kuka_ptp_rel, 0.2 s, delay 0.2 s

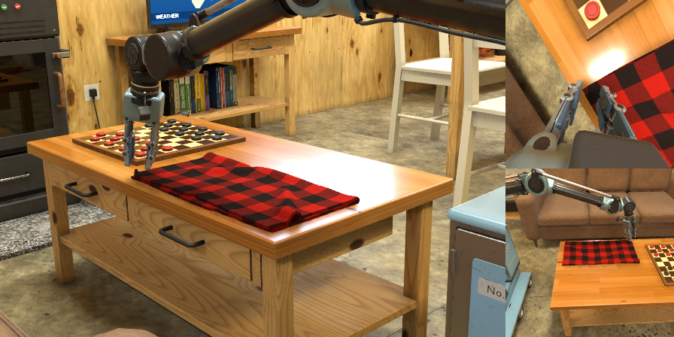R joints 87 81 109 1 76 47, 307 -1067 505, 2 -23 -97, -71 68 -18, 36. Camera 1083 277 903, -62 -74 -27, -76 65 -3

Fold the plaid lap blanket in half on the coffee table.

PTP_REL {A1 0.79, A2 -0.91, A3 -1.17, A4 0.08, A5 0.34, A6 -0.83}
